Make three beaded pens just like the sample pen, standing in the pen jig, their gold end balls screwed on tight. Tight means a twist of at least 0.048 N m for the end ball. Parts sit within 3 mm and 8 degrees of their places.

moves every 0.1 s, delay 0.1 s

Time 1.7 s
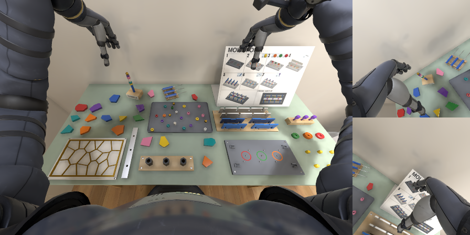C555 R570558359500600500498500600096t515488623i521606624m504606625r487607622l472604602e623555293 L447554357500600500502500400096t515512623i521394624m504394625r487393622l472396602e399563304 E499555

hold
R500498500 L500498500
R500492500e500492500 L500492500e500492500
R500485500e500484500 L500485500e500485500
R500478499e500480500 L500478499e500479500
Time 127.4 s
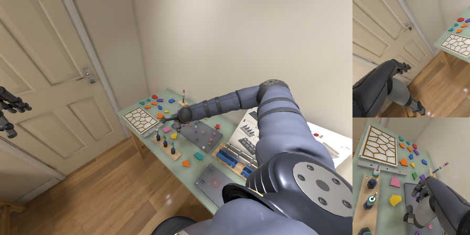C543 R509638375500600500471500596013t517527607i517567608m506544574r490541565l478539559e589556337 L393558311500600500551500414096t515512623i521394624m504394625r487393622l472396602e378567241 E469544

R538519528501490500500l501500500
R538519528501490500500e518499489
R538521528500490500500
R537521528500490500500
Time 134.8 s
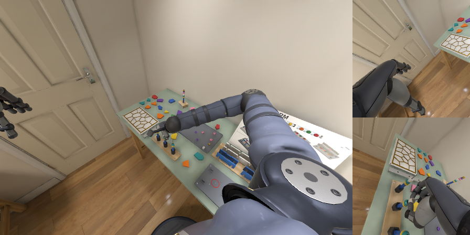C543 R487641358500600500457500590003t518534606i518558608m507545564r490542557l478541552e575567342 L393558311500600500551500414096t515512623i521394624m504394625r487393622l472396602e378567241 E469544

hold
hold
R501500500t500501500i501496498
R501501500i500499499
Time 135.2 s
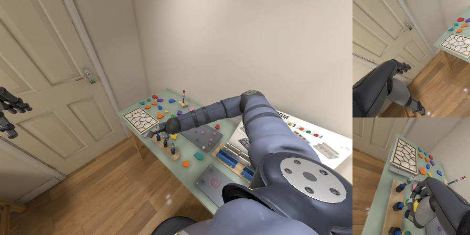C543 R487642359500600500457500590003t518533606i519558608m507545564r490542557l478541552e575567342 L393558311500600500551500414096t515512623i521394624m504394625r487393622l472396602e378567241 E469544

R500500500t500499500i500501500
R500497500t500498500i500502500
R500487500t500496500i500503500
R500476500t500495501i499504500e502486501
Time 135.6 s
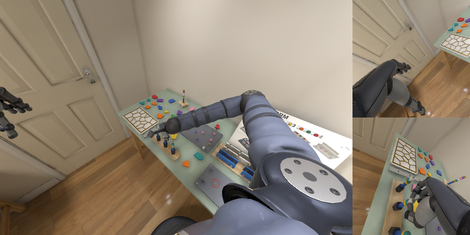C543 R487638359500600500457500590008t518530607i518561608m507545564r490542557l478541552e575566341 L393558311500600500551500414096t515512623i521394624m504394625r487393622l472396602e378567241 E469544

R501470500t500494500i499508500m500499505r500500503l500498502
R504471501t499497499m500499507r500499504l501498503
R513482505m500499507l500499505
R525494511m500500505r500500502
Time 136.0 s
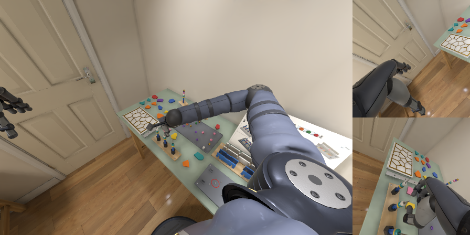C543 R491629360500600500457500590015t517526606i517568608m507543571r490541561l478539556e580561341 L394558311500600500551500414096t515512623i521394624m504394625r487393622l472396602e378567241 E469544

R536506515i500500499r500500502l500500503
R543513518m500500502r500500502
R545518519r500500502l501500502e532499481
R544519518500501499500r500500502e529496482
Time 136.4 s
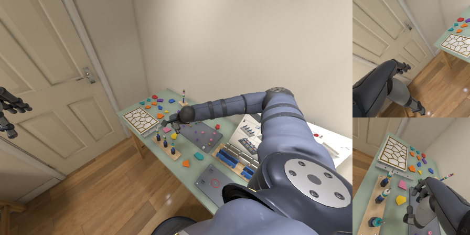C543 R509635368500600500457500590015t517526606i517568607m507543574r490541564l479539559e594560333 L393558311500600500551500414096t515512623i521394624m504394625r487393622l472396602e378567241 E469544

R543519518r500500502
R543521518500500500500
R543522518r500499501
R543522518
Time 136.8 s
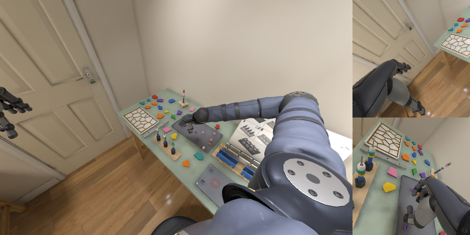C543 R527644376500600500457500590015t517526606i517568607m507543574r490540566l479539560e604560326 L393558311500600500551500414096t515512623i521394624m504394625r487393622l472396602e378567241 E469544

R543522518
R542523518
R540523517
R538523516
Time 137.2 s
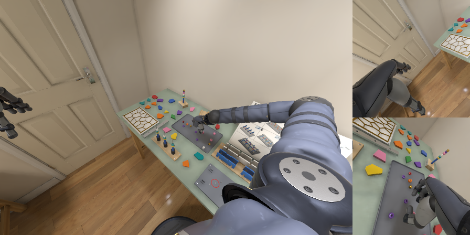C543 R543652382500600500457500590015t517526606i517568607m507543574r490540566l479539560e609561321 L393558311500600500551500414096t515512623i521394624m504394625r487393622l472396602e378567241 E469544

R530520512
R519516508
R508509503
R502503501
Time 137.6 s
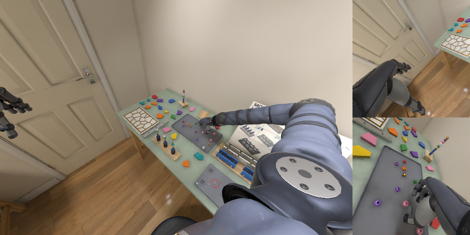C543 R552659386500600500457500590015t517526606i517568607m507543574r490540566l479539560e609562320 L393558311500600500551500414096t515512623i521394624m504394625r487393622l472396602e378567241 E469544

hold
hold
R500507500
R500513500
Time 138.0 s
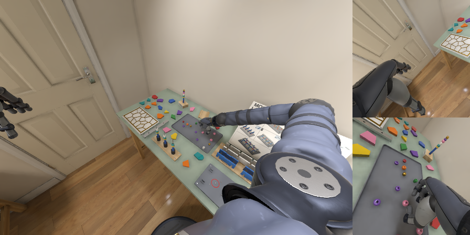C543 R552662386500600500457500590015t517526606i517568607m507543574r490540566l479539560e609563321 L393558311500600500551500414096t515512623i521394624m504394625r487393622l472396602e378567241 E469544

R499515500
R500513500
R500511500
R500509500e495503504
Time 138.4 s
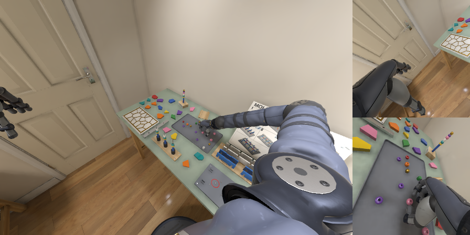C543 R552666386500600500457500590015t517526606i517568607m507543574r490540566l479539560e607565323 L393558311500600500551500414096t515512623i521394624m504394625r487393622l472396602e378567241 E469544

Re496500504
R500501500
hold
hold
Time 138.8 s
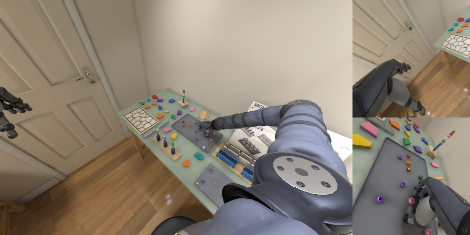C543 R552668386500600500457500590015t517526606i517568607m507543574r490540566l479539560e606565323 L393558311500600500551500414096t515512623i521394624m504394625r487393622l472396602e378567241 E469544

Rt501504500i500496500
hold
Rt500504500i500495500
Ri500495500
Rt500502500i501495500
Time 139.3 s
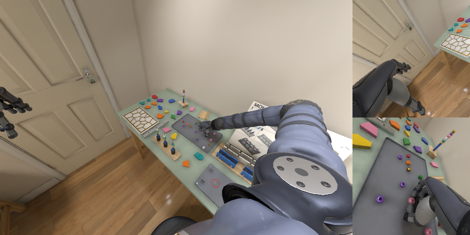C543 R552668386500600500457500590008t517530606i518563607m507543574r490540566l479539560e606565323 L393558311500600500551500414096t515512623i521394624m504394625r487393622l472396602e378567241 E469544

Rt500502500i500495500
Rt500499500i500499500
Rt500501499i500499499m500500499r500500499l500500499
Rt501503498i501498498m500500497r500500497l500500497
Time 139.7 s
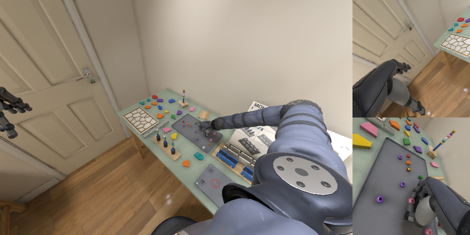C543 R552667386500600500457500590007t517530606i518560608m507543574r490540566l479539560e606565324 L393558311500600500551500414096t515512623i521394624m504394625r487393622l472396602e378567241 E469544

Rt501503499l501500497
Rt500503499i500496499m500500497r500500497
Ri500496499m500500497r500500497l501501498
Rm500500497l500500498
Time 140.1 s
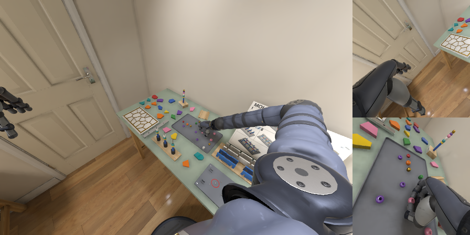C543 R552667386500600500457500590004t518533606i518560608m507543570r490540562l479540556e606565324 L393558311500600500551500414096t515512623i521394624m504394625r487393622l472396602e378567241 E469544

Ri501495498m500500497r500500497l500500498
Rm500500497r500501497l500500498
R500499500
R500492500m500501498l500501498
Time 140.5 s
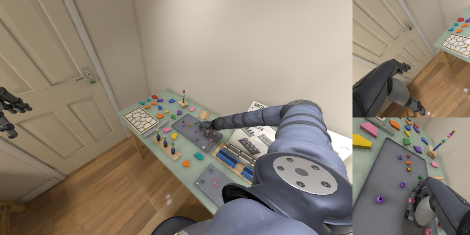C543 R552667386500600500457500590004t518533606i518560608m507544566r490540559l479540554e606565323 L393558311500600500551500414096t515512623i521394624m504394625r487393622l472396602e378567241 E469544

R497483499
R489478495r500501499l500501499
R478477490
R468475486
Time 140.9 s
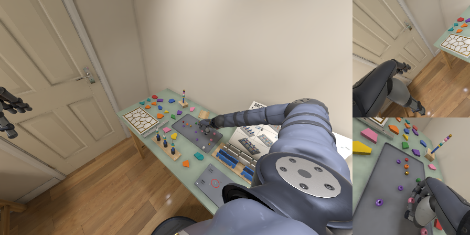C543 R547659384500600500457500591005t518533606i518560608m507544565r490541558l478541552e608562322 L393558311500600500551500414096t515512623i521394624m504394625r487393622l472396602e378567241 E469544

R461472484
R458472483
R458472482
R458473482
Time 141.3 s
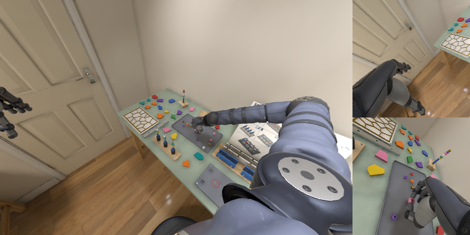C543 R530647377500600500458500591005t518533606i518560608m507544565r490542557l478541552e606562324 L393558311500600500551500414096t515512623i521394624m504394625r487393622l472396602e378567241 E469544

R457474482e484496515
R457474482e478495518
R457474482
R457475482
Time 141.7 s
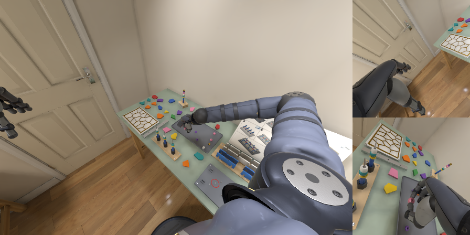C543 R514637370500600500458500591005t518533606i518560608m507544565r490542557l478541552e597561331 L394558311500600500551500414096t515512623i521394624m504394625r487393622l472396602e378567241 E469544

R457475481
R457476482
R459479482e464495518
R466486486e468493515
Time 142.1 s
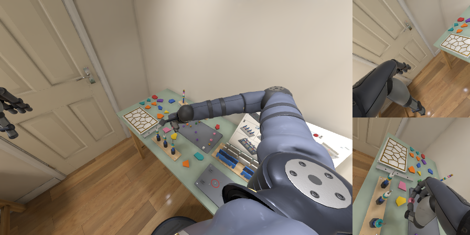C543 R494627361500600500458500591005t518533606i518560608m507544565r490542557l478541552e584560339 L394559311500600500551500414096t515512623i521394624m504394625r487393622l472396602e378567240 E469544

R476493490e476496510
R488498495e487500505
Re497502501
hold
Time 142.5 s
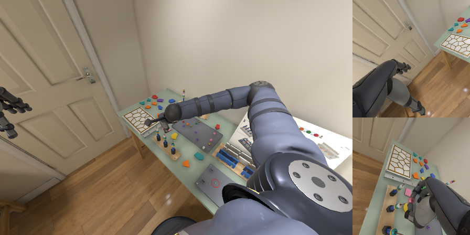C543 R487623359501600500458500591005t518533606i518560608m507544565r490542557l478541552e577558342 L394558311500600500551500414096t515512623i521394624m504394625r487393622l472396602e378566241 E469544

hold
R501509500
R501516500
R501516500
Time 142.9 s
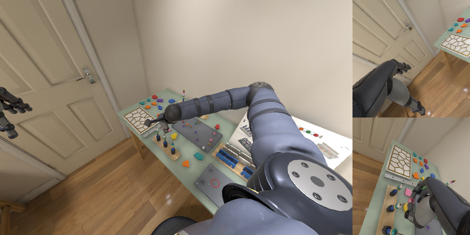C543 R487627359500600500458500591005t518533606i518560608m507544565r490542557l478541552e577561342 L393558311500600500551500414096t515512623i521394624m504394625r487393622l472396602e378567241 E469544

R501512501
R501511501
R500512499
R500516499
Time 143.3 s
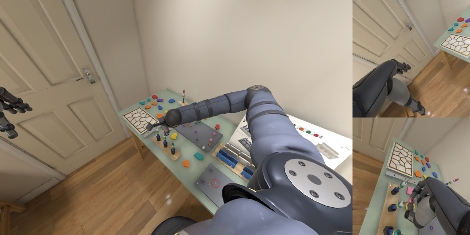C543 R488633359500600500457500590005t518533606i518560608m507544565r490542557l478541552e577563342 L393558311500600500551500414096t515512623i521394624m504394625r487393622l472396602e378567241 E469544

R500519500e495505501
R500513500e496502501
Re499502500
R500501499
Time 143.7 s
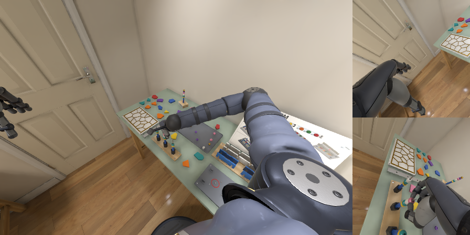C543 R488638359500600500457500591005t518533606i518560608m507544565r490542557l478541552e576565342 L393558311500600500551500414096t515512623i521394624m504394625r487393622l472396602e378567241 E469544

hold
hold
hold
Rt500501499i501496498r500501500
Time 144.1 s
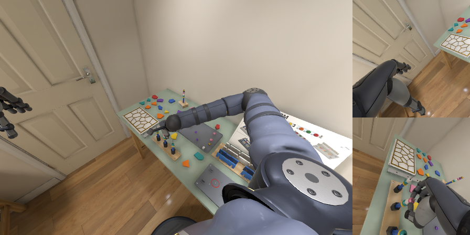C543 R487638359500600500457500590004t518533606i518560608m507544565r490542557l478541552e576565342 L393558311500600500551500414096t515512623i521394624m504394625r487393622l472396602e378567241 E469544

R500501500t500501500i500499500r500501500
Rt500499500i500501500r500499500
R500498500t500497501i500502500r500499500
R500488500t500496501i500503500
R501477501t500495500i500504500
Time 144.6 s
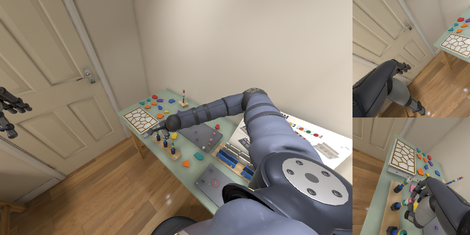C543 R488637359500600500457500590008t518531606i518562608m507544565r490541558l478541552e576564342 L393558311500600500551500414096t515512623i521394624m504394625r487393622l472396602e378567241 E469544

R506476501500496500500i499506500m500499504r500500502l500499503
R513482501500492500500m500500506r500501504
R524493503500487500500m500499507r500499505
R533502505500483500500r500500504l500500502
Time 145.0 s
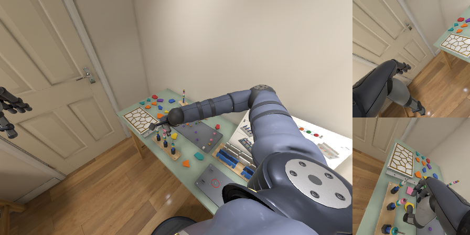C543 R491628360500600500450500587014t518527606i517568608m507544570r490542560l478540555e585560339 L394558311500600500551500414096t515512623i521394624m504394625r487393622l472396602e378567241 E469544

R538508506499482500500m499500503e542493477
R537511506499482501500r500500502l500500502e538494476
R536513505500482501500e532495477
R536514505500482500500m500500501r500500502l501500502
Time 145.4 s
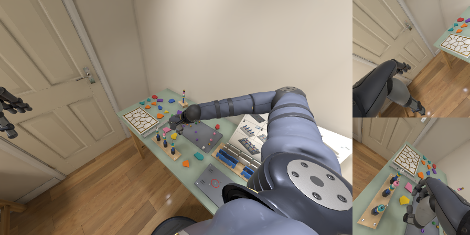C543 R507633362500600500429500570015t518527606i517568608m506544574r490541564l478540557e601558328 L393558311500600500551500414096t515512623i521394624m504394625r487393622l472396602e378567241 E469544

R536513505500481500500r500499502
R536514505500481500500
R535514506500482500500l500499501
R534515506500482500500
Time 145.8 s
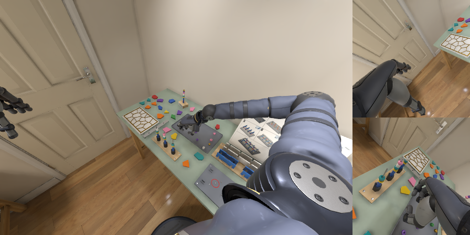C543 R522638364500600500413500549015t518527606i517568608m506543574r490540566l479540558e610557320 L393558311500600500551500414096t515512623i521394624m504394625r487393622l472396602e378567241 E469544

R534515505500482500500
R534515505500481500500
R534515505500481500500
R534516505500481500500
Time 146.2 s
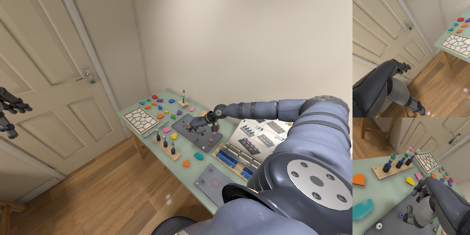C543 R537645366500600500403500524015t518527606i517568608m506543574r490540566l478539559e613558317 L393558311500600500551500414096t515512623i521394624m504394625r487393622l472396602e378567241 E469544

R534516504500481500500
R534516504500481500500
R533517505500481500500
R532518505500482500500
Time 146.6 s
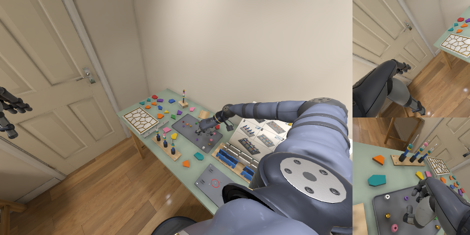C543 R554653368500600500400500493015t518527606i517568608m506543574r490540566l478539559e611560318 L393558311500600500551500414096t515512623i521394624m504394625r487393622l472396602e378567241 E469544

R527518504500484500500
R520516503500486500500
R511510502500492500500
R504504500
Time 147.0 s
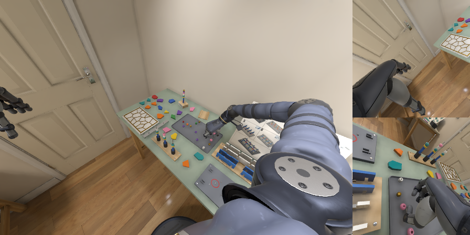C543 R562659370499600500403499475015t518527606i517568608m506543574r490540566l478539559e607564322 L393558311500600500551500414096t515512623i521394624m504394625r487393622l472396602e378567240 E469544

hold
hold
R500507500501499499500
R500514500
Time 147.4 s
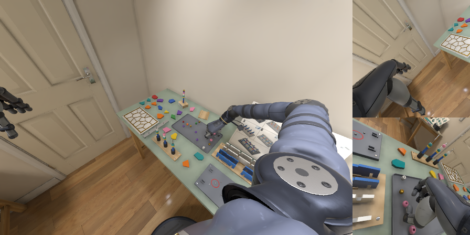C543 R563660370500600500403500474015t518527606i517568608m506543574r490540566l478539559e607564322 L393558311500600500551500414096t515512623i521394624m504394625r487393622l472396602e378567241 E469544

R499515500e492504507
R500513500500500499500
R500511501
R500510499
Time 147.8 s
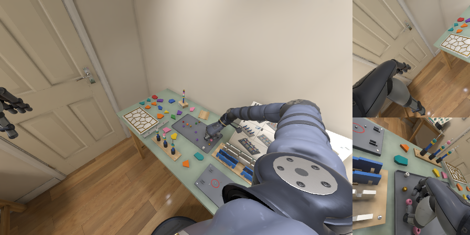C543 R563667370501600500404501473015t518527606i517568608m506543574r490540566l478539559e604566325 L394559311500600500551500414096t515512623i521394624m504394625r487393622l472396602e378567240 E469544

hold
R500501500
R500500500
hold
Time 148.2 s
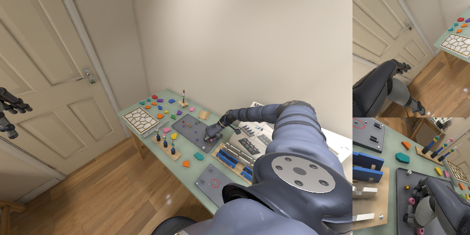C543 R563668370501600500404501473015t518527606i517568608m506543574r490540566l478539559e604567325 L393559311500600500551500414096t515512623i521394624m504394625r487393622l472396602e378567241 E469544

Rt500504501i501495500
Rt500505500
Ri500495500
Ri500495500
Ri500495500
